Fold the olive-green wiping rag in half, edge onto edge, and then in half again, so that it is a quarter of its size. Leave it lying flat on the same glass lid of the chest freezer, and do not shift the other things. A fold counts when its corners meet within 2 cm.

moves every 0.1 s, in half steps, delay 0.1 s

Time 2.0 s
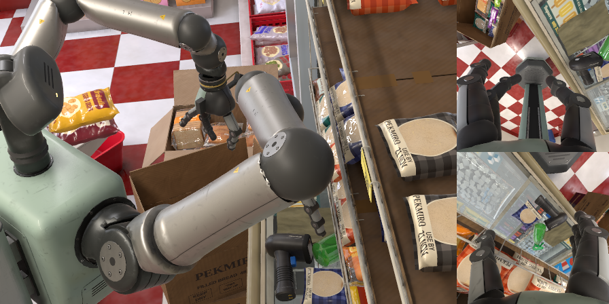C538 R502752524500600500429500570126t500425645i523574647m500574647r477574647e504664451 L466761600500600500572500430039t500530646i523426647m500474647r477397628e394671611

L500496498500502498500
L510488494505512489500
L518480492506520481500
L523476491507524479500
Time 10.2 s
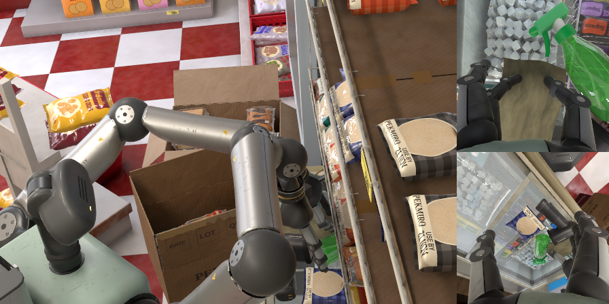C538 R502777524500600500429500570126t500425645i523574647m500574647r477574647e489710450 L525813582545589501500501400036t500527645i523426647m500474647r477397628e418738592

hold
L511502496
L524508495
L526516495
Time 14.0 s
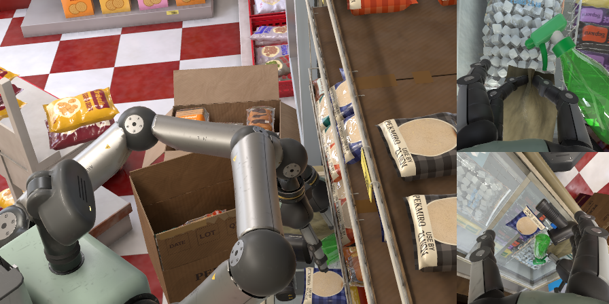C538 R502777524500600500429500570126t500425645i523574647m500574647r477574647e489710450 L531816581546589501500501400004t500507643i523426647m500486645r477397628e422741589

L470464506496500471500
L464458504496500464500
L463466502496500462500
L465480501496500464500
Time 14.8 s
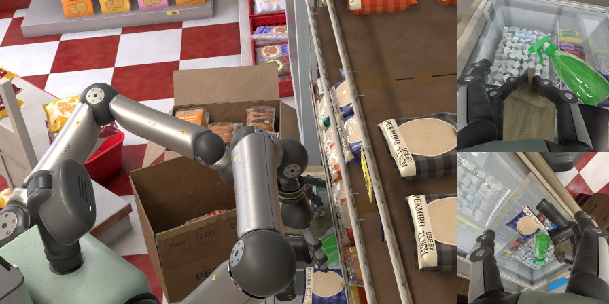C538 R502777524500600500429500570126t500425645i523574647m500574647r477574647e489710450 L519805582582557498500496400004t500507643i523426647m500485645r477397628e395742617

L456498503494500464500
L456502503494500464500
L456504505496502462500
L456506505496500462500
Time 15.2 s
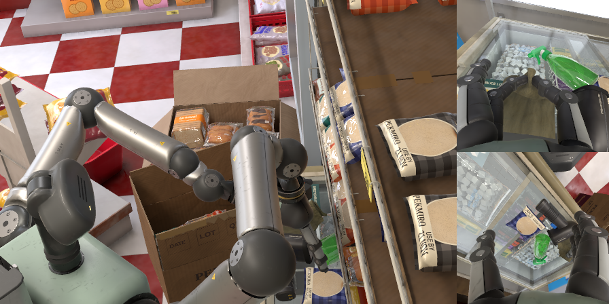C538 R502777524500600500429500570126t500425645i523574647m500574647r477574647e489710450 L510804583594533496499493400003t500506643i523426647m500485645r477397628e383752627

L462506504496500471500e477550520
L474508496497502477500e516492493
L478504497498502479500e553436465
L485502505501500486500e551438464
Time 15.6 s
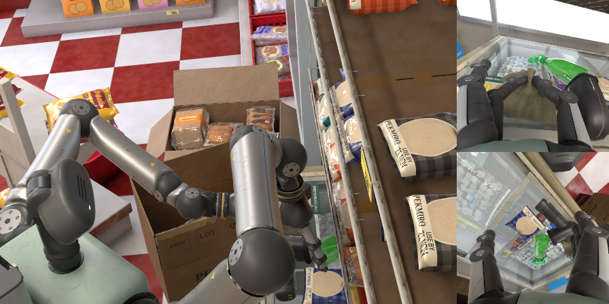C538 R502777525500600500429500570126t500425645i523574647m500574647r477574647e489710450 L502805584599511496497491400003t500506643i523426647m500485645r477397628e379760631

Le524474483
L498498502
hold
hold
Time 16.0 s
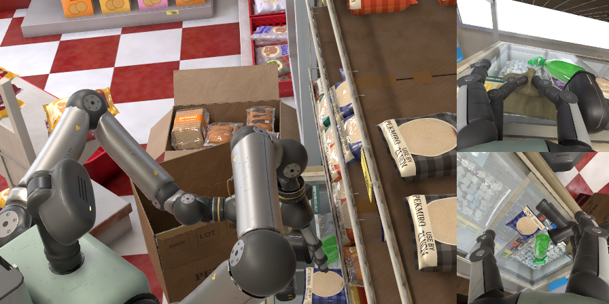C538 R502777524500600500429500570126t500425645i523574647m500574647r477574647e489710450 L501805584600505496496492400003t500506643i523426647m500485645r477397628e385751626

hold
hold
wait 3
Lt500507500i500492496m500494501
Lt500509502
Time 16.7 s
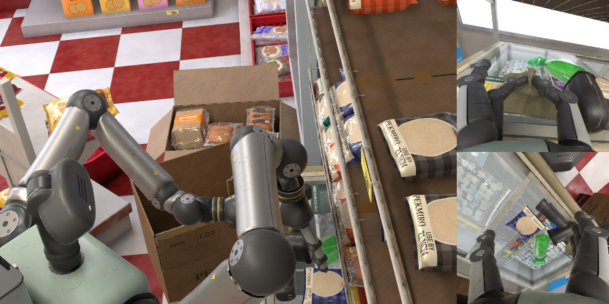C538 R502777524500600500429500570126t500425645i523574647m500574647r477574647e489710450 L501805584600505496496492400003t500506643i523426647m500485645r477397628e385752626

Lt500510502i500492496m500493501
Lt500511503i500492496m500493501
Lt500510502m500493501
Lt500510502i500495497m500493501
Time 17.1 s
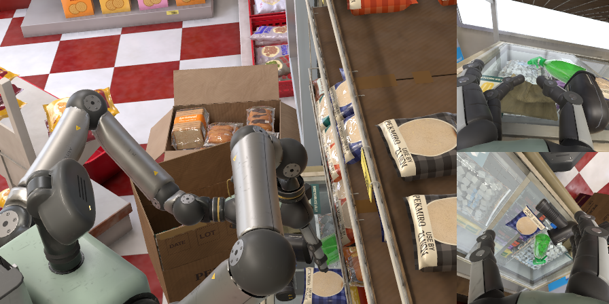C538 R502777524500600500429500570126t500425645i523574647m500574647r477574647e489710450 L501805584600505496496492400021t500516645i523416642m500478646r477397628e385752626

Lt500509501i500496498m500494501
Lt500509500m500494500
Lt500509500m500494500
Lt500509500i500499499m500495500
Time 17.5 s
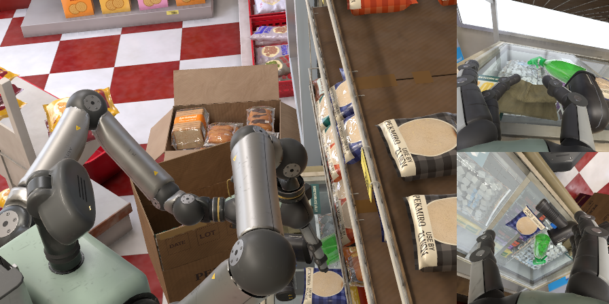C538 R502777524500600500429500570126t500425645i523574647m500574647r477574647e489710450 L501805584600505496496492400038t500526646i523411639m500471647r477397628e385752626

Lt500509500m500494500
Lt500509500m500494500
Lt500509500m500494500
Lt500509499
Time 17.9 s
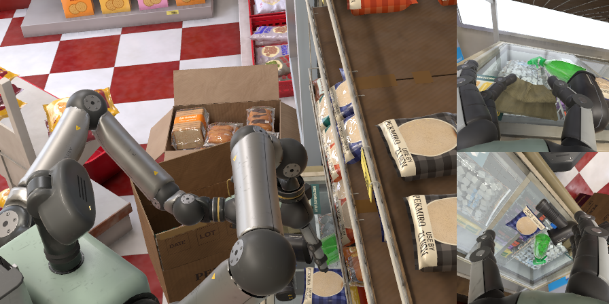C538 R502777524500600500429500570126t500425645i523574647m500574647r477574647e489710450 L501805584600505496496492400054t500536646i523411639m500464647r477397628e385752626

L500498500t500509499
hold
hold
hold
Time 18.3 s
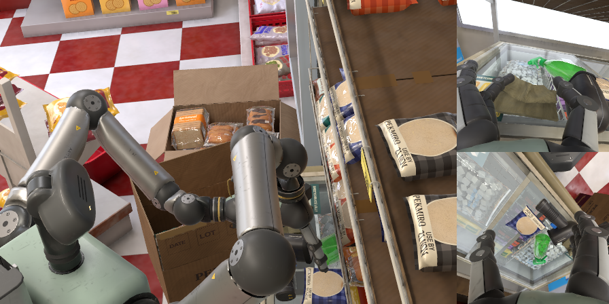C538 R502777524500600500429500570126t500425645i523574647m500574647r477574647e489710450 L501805584600505496496492400065t500544645i523411638m500461647r477397628e385752626

hold
L498498498501500515500e485470495
L498496498504502529500e468442489
L498492500506502536500e467436484
L498494500506502538500e475444482
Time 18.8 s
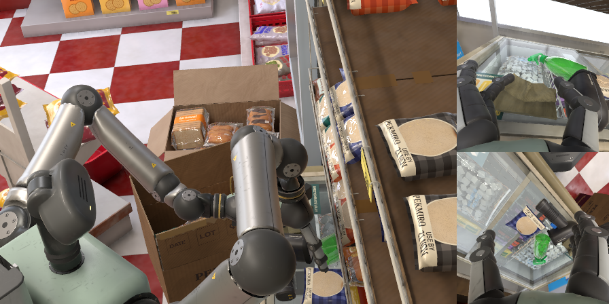C538 R502777524500600500429500570126t500425645i523574647m500574647r477574647e489710450 L501805584599515495496493400066t500545645i523411638m500461647r477397628e382746625

L498496502506502538500e488454481
L500496502506502538500e497458477
L500496502506502538500
L500498500508500539500
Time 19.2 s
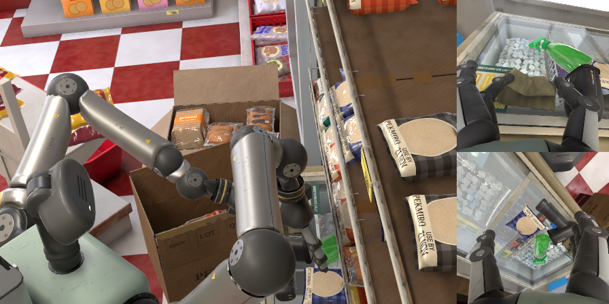C538 R502777524500600500429500570126t500425645i523574647m500574647r477574647e489710450 L501805584591542494496495400067t500545645i523411638m500461647r477397628e378736621

L500496500508500539500
L502496498506502536500
L502498500506502536500
L502500500506502538500
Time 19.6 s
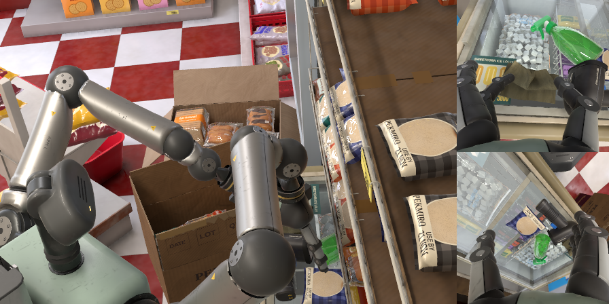C538 R502777524500600500429500570126t500425645i523574647m500574647r477574647e489710450 L501805584576565496496498400067t500545645i523411638m500461647r477397628e383725612

L504496499504504538500
L507498497504504536500
L509500498504504536500
L509502498504502538500
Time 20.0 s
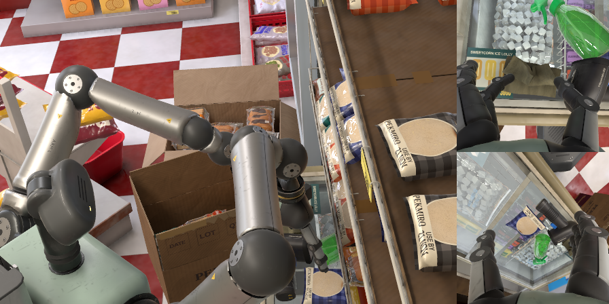C538 R502777524500600500429500570126t500425645i523574647m500574647r477574647e489710450 L502806584555583497494500400067t500545645i523411638m500461647r477397628e392721602

L508502500502502537500
L510502500502504535500
L510502500504504536500
L509502498503504533500
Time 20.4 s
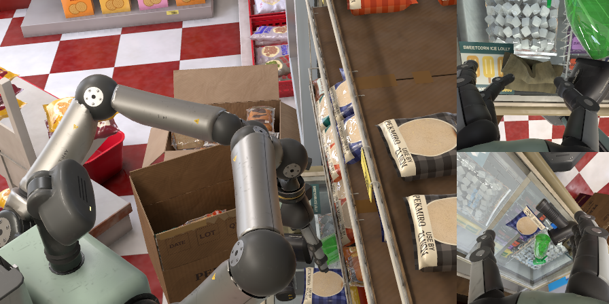C538 R502777524500600500429500570126t500425645i523574647m500574647r477574647e489710450 L504807584533594497492500400067t500545645i523411638m500461647r477397628e405721589

L505500497502502521500
L500498498
hold
hold
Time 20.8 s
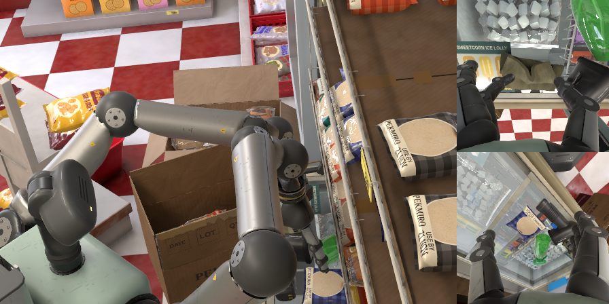C538 R502778524500600500429500570126t500425645i523574647m500574647r477574647e489710450 L506807584514599498490500401067t500545645i523411638m500461647r477397628e415724579

hold
hold
Lt500488500m500507500
hold
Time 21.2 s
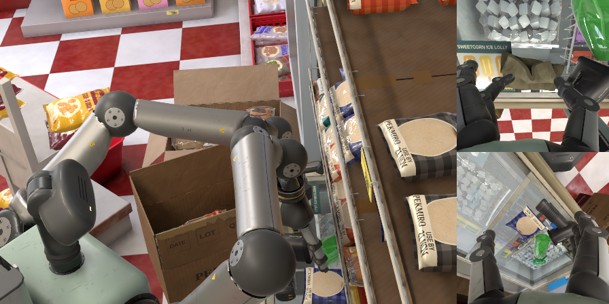C538 R502777524500600500429500570126t500425645i523574647m500574647r477574647e489710450 L506807584514599498490500400067t500545645i523411638m500461647r477397628e415724579

Lt500488499
Lt500489499m500507499
Lm500506499
Lt500494500m500506499
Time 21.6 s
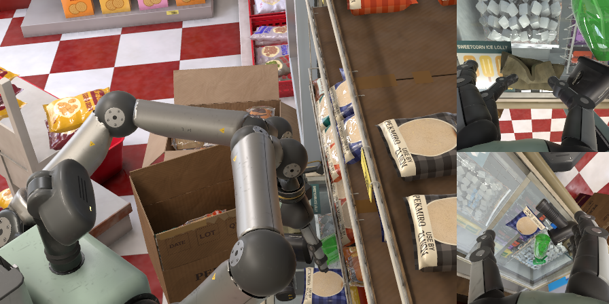C538 R502777524500600500429500570126t500425645i523574647m500574647r477574647e489710450 L505807584514599499490500400048t500534645i523411638m500468647r477397628e415724579

Lm500503500
hold
hold
hold
L496504499501498504500
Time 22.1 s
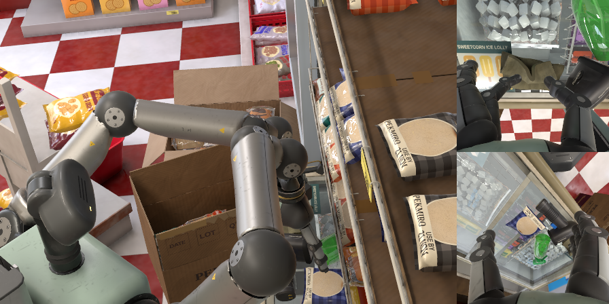C538 R502777524500600500429500570126t500425645i523574647m500574647r477574647e489710450 L505807584514599499490500400037t500528645i523411638m500473646r477397628e415724579

L498512500503496507500
L498516500502496509500
L498512500502496509500
L498506500
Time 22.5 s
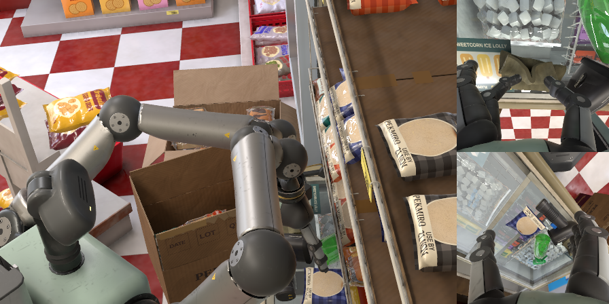C538 R502777524500600500429500570126t500425645i523574647m500574647r477574647e489710450 L505810584509600500492501400037t500528645i523411638m500473646r477397628e418726576

hold
hold
hold
hold
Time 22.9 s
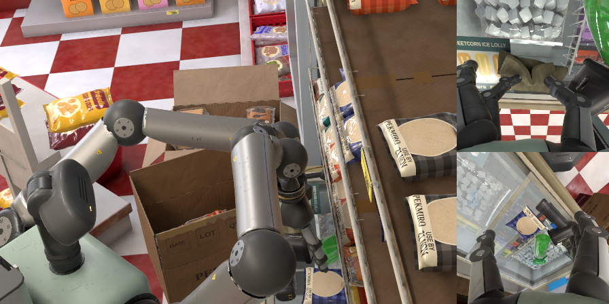C538 R502777524500600500429500570126t500425645i523574647m500574647r477574647e489710450 L505811584507600501493501400037t500528645i523411638m500473646r477397628e419727575

Lt500496502m500503501
Lm500507498
Lt500496502m500507498
Lt500494501m500508498
Lt500492500m500506499
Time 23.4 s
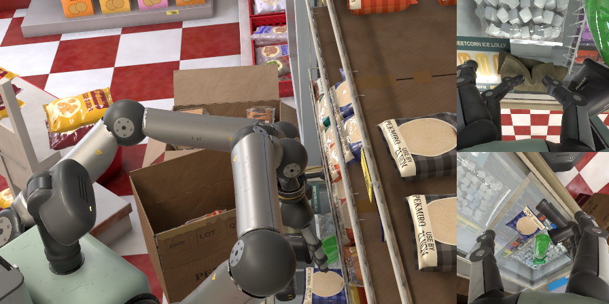C538 R502777524500600500429500570126t500425645i523574647m500574647r477574647e489710450 L506811584507600501493501400027t500524647i523411638m500479645r477397628e419727575

Lt500492499m500505499
Lt500491499m500505499
Lt500491498m500505499
Lm500505499
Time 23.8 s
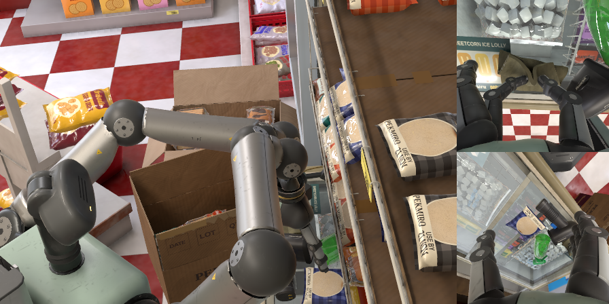C538 R502777524500600500429500570126t500425645i523574647m500574647r477574647e489710450 L506811584507600501493501400015t500517646i523411638m500485644r477397628e419727574

Lt500495499m500505499
Lm500505499
Lm500505499
Lm500505499
Lm500506498
hold
Lm500506498
hold
L496498501500500492500m500506498
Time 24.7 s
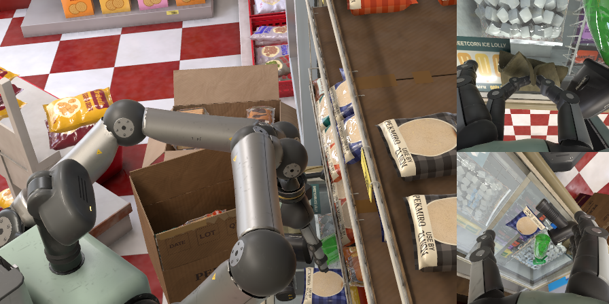C538 R502777524500600500429500570126t500425645i523574647m500574647r477574647e489710450 L506811584507600501493501400004t500512646i523411638m500490644r477397628e419727575

L491494502498500479500
L489490502497500469500
L489488502496500464500m500507497
L490490500495500466500
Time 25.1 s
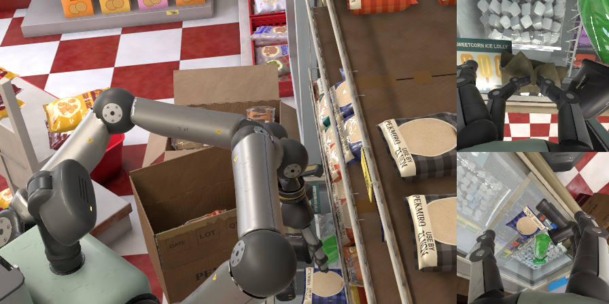C538 R502778524500600500429500570126t500425645i523574647m500574647r477574647e489710450 L505810584517598500493501400004t500512646i523411638m500491644r477397628e411723584

L492490498495500466500
L492492498495500466500
L490494500495500466500
L490494500495500466500
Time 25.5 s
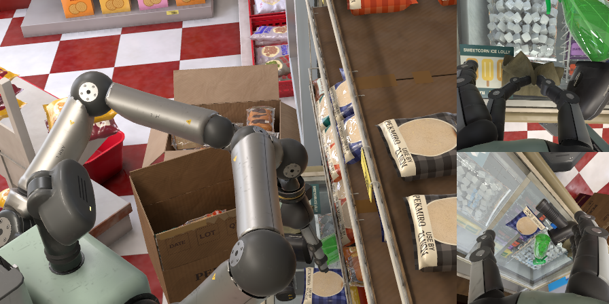C538 R502777524500600500429500570126t500425645i523574647m500574647r477574647e489710450 L504808584545589497494500400004t500512646i523411638m500491644r477397628e398722598

L492496500495500466500
L492496500497500467500
L492498500497500467500
L492502500495500466500
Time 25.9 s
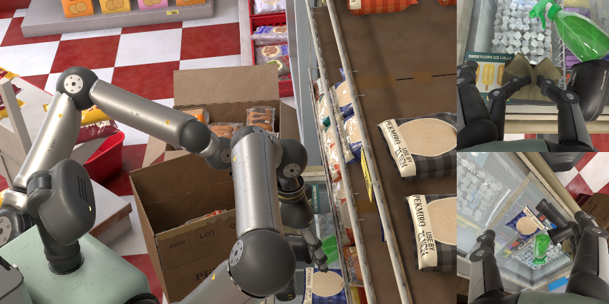C538 R502777524500600500429500570126t500425645i523574647m500574647r477574647e489710450 L503807584566575495493499400003t500512646i523411638m500491644r477397628e388725608

L492504500495500466500
L492504500495500466500
L494504501495500466500
L494506501497500467500
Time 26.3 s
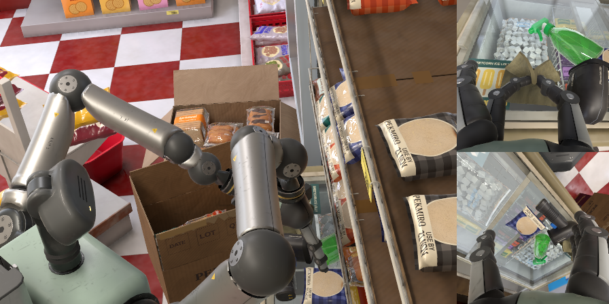C538 R502777524500600500429500570126t500425645i523574647m500574647r477574647e489710450 L502807584582556493493498400003t500513646i523411638m500491644r477397628e381732618

L494508499497500467500
L494510499495500466500e490568537
L492512498495500466500
L494510501497500477500
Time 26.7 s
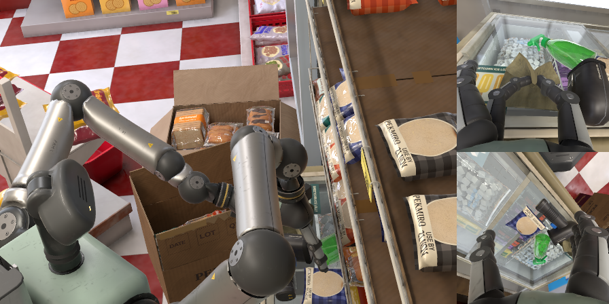C538 R502777524500600500429500570126t500425645i523574647m500574647r477574647e489710450 L502809584594534492493497400003t500513646i523411638m500492644r477397628e378745626

hold
hold
L498498498
L498498500500500498500
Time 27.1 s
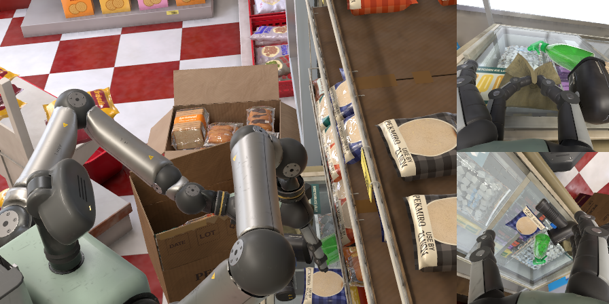C538 R502777524500600500429500570126t500425645i523574647m500574647r477574647e489710450 L501810584597525492493497400003t500513646i523411638m500492644r477397628e377752629

hold
hold
hold
hold
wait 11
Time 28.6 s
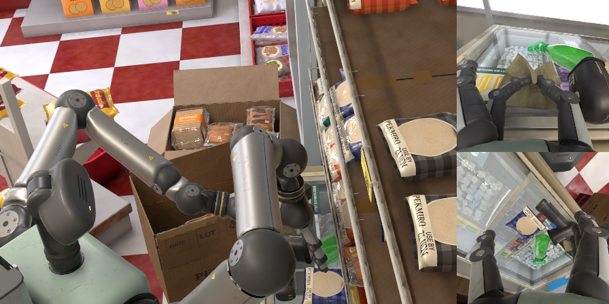C538 R502777524500600500429500570126t500425645i523574647m500574647r477574647e489710450 L501810584597524492493497400003t500513646i523411638m500492644r477397628e377753629

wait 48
L496500499499500494500
L494500501498500489500
L491500502499500487500e508510500
L491498504499500485500e521488490
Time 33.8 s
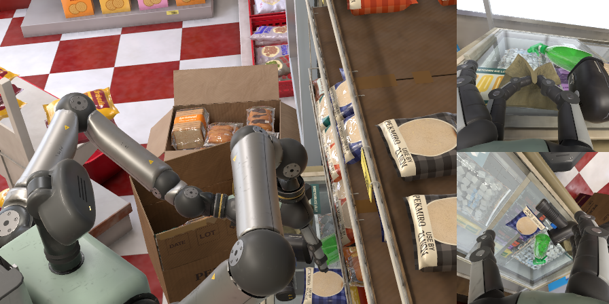C538 R502777524500600500429500570126t500425645i523574647m500574647r477574647e489710450 L500810585598519492493497400003t500513646i523411638m500492644r477397628e377756630

Le518490492
hold
hold
hold
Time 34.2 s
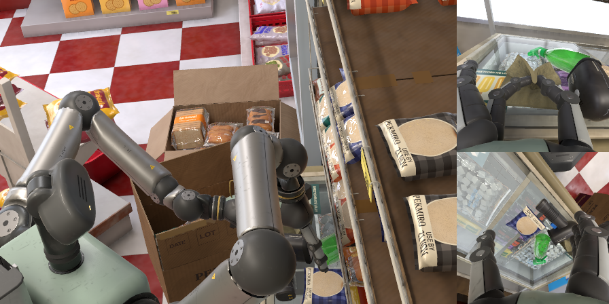C538 R502777524500600500429500570126t500425645i523574647m500574647r477574647e489709450 L500810585599514492492497400003t500513646i523411638m500492644r477397628e379754629

hold
L498498500
Lt500504499m500497502
Lm500494501
Lt500507500m500493502
Lt500508500m500494501
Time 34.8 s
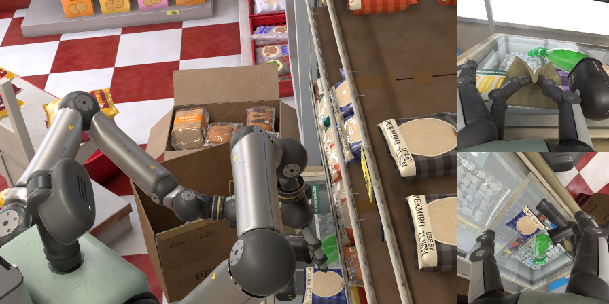C538 R502777524500600500429500570126t500425645i523574647m500574647r477574647e489710450 L500810585599514492492497400005t500514646i523411638m500491644r477397628e379754629

Lt500509501m500493502
Lt500509501m500494501
Lt500509501m500494501
Lt500509500m500494500
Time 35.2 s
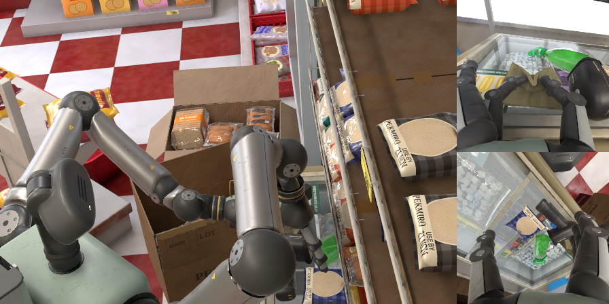C538 R502777524500600500429500570126t500425645i523574647m500574647r477574647e489710450 L500810585599514492492497400023t500523646i523411638m500482646r477397628e379754629

Lt500509500m500494500
Lt500509499m500494500
Lt500509499m500494500
Lt500509499m500493500
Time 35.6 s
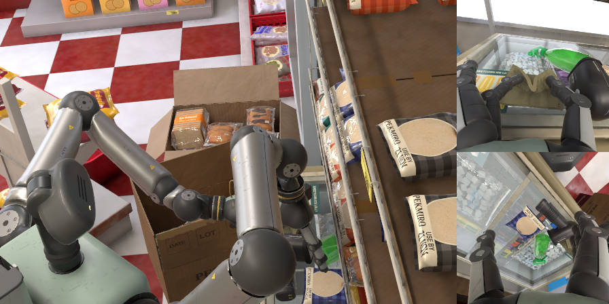C538 R502777524500600500429500570126t500425645i523574647m500574647r477574647e489710450 L500810585599514492492497400039t500533646i523411638m500476646r477397628e379754629

Lt500510499m500493500
Lt500509499m500493500
Lm500493500
Lm500493500
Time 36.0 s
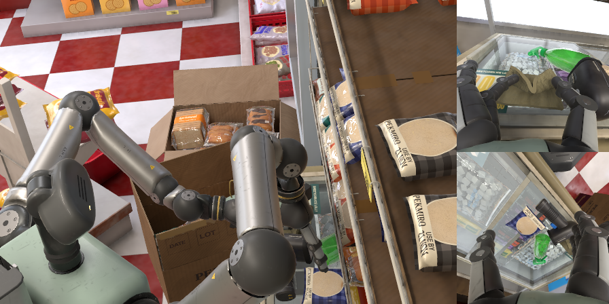C538 R502777524500600500429500570126t500425645i523574647m500574647r477574647e489710450 L500810585599514492492497400056t500542645i523411638m500468646r477397628e379754629

Lm500494500
hold
hold
L485494501501500506500
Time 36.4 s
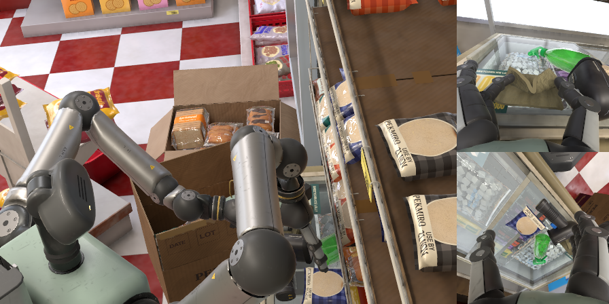C538 R502777524500600500429500570126t500425645i523574647m500574647r477574647e489710450 L500810585599514492492497400067t500546645i523411638m500462646r477397628e379754629

L473490500502500517500e466464499
L467484501503500525500e454454496
L467482501504502529500e455448490
L480480500503502531500e471444481
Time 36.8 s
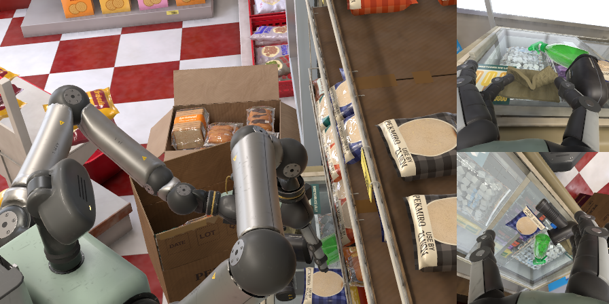C538 R502777524500600500429500570126t500425645i523574647m500574647r477574647e489710450 L495809585597525492493497400067t500546645i523411638m500461646r477397628e373748629

L492478500503500533500e492436470
L502476500505498534500
L506476499505500534500
L509480498505500534500
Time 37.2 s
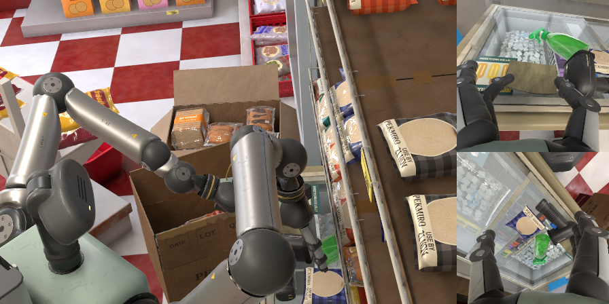C538 R502777524500600500429500570126t500425645i523574647m500574647r477574647e489710450 L493805585589544492493497400068t500546645i523411638m500461646r477397628e370734623

L513482499505500534500
L521486498505500532500
L525490497507502532500
L528492496507502532500
